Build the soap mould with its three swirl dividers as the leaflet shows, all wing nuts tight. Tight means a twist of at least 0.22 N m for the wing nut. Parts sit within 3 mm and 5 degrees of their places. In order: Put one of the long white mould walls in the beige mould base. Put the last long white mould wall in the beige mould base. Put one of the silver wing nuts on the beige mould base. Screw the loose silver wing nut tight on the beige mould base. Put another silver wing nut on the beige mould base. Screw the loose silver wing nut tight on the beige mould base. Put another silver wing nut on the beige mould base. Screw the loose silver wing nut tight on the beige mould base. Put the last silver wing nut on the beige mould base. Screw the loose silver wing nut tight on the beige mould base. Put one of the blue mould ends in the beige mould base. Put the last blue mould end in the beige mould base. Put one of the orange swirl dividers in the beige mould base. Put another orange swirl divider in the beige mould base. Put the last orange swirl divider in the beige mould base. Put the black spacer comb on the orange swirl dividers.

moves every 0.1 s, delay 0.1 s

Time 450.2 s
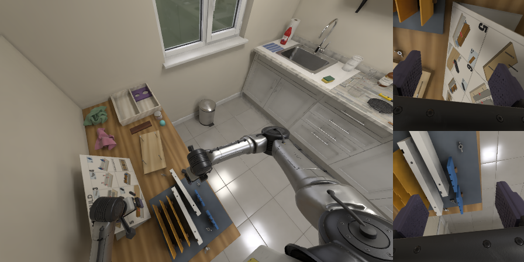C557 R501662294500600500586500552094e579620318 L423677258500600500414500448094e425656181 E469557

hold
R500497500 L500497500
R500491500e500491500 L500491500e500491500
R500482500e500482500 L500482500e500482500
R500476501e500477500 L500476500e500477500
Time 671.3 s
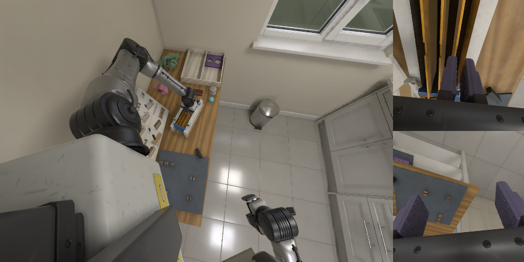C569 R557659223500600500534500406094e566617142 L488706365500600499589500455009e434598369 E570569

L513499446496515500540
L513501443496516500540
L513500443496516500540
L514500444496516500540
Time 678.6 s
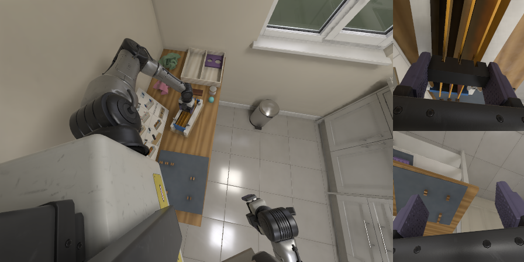C569 R557659223500600500534500406094e566617142 L483709371494599487591500459071e435599369 E570569

L500505500
L500505500
L500505500
L500505500
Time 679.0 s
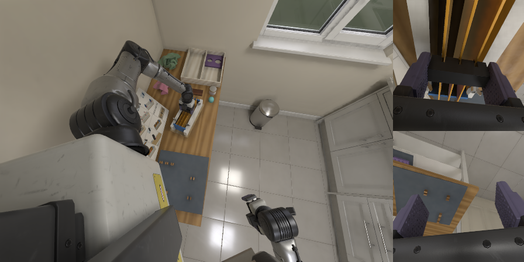C569 R557659223500600500534500406094e566617142 L483710372494599488591500459071e435601368 E570569

L500504500
L500503500
hold
hold
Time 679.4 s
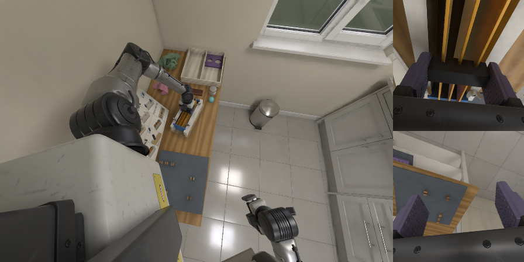C569 R557659223500600500534500406094e566617142 L483713372494599488591500459071e436602368 E570569

hold
L500500501502500500500
L501500501504500499500
L501501501506500497500
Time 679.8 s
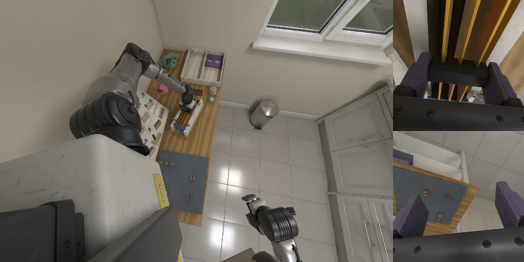C569 R557659223500600500534500406094e566617142 L483713372494599489591501459071e436602368 E570569

L500501501507500496500
L499501501507500497500
L500502500506500497500
L501503500
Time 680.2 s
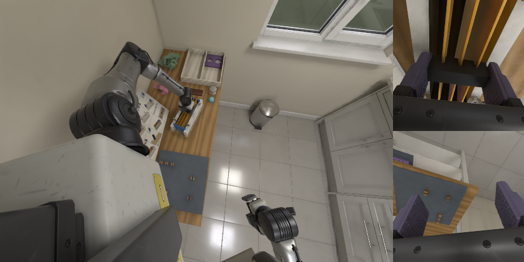C569 R557659223500600500534500406094e566617142 L483713372499600499591501459071e435602368 E570569

L500503500
hold
hold
L500501500501500500514
L500501500501500500513
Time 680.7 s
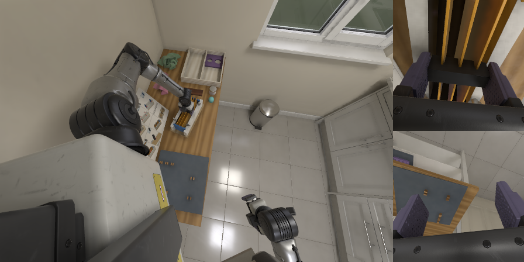C569 R557659223500600500534500406094e566617142 L483714372500600501591500459071e434602368 E570569

L500501500500500500500
hold
hold
L500500500
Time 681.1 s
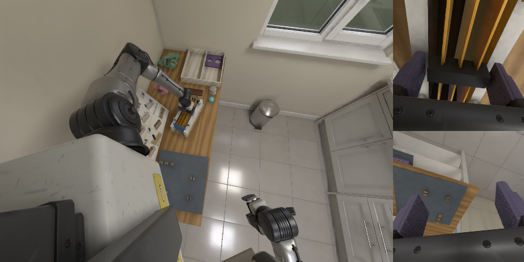C569 R557659223500600500534500406094e566617142 L483714372500600501591500460084e434602368 E570569

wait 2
L500494500
L500485500
L500473500
L500463498
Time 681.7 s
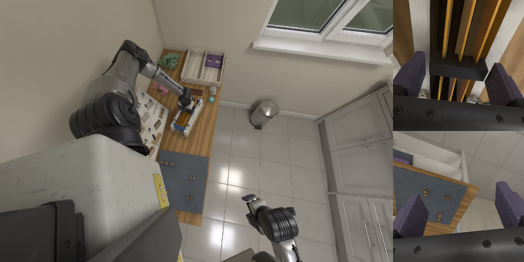C569 R557659223500600500534500406094e566617142 L483710372500600501591500459084e434600368 E570569

L499457493
L498455486
L498458476
L498461467500500500510
